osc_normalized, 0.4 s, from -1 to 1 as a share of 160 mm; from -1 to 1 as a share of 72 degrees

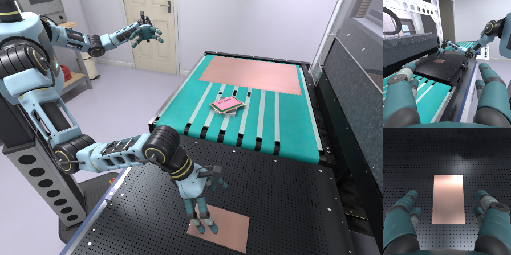R 421 -697 89, 41 -41 -81, -70 -71 0, 107, tips 19 -62 131, 19 61 131, -19 62 131, -19 -61 131. L 508 63 298, -27 -96 -7, -95 28 -11, 112, tips 19 66 131, 19 -66 131, -19 -66 131, -19 66 131. Camera 247 -911 574, 35 69 -64, 89 -45 1

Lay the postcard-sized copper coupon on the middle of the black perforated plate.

[-0.138, 0.184, 0.137, 0.000, 0.000, 0.000, -0.92, 0.000, 0.000, 0.000, 0.000, 0.000, 0.000, 0.000, 0.000, 0.000, 0.000, 0.000, 0.000, -0.002, 0.001, 0.001, 0.000, 0.000, 0.000, -1.00, 0.000, 0.000, 0.000, 0.000, 0.000, 0.000, 0.000, 0.000, 0.000, 0.000, 0.000, 0.000]
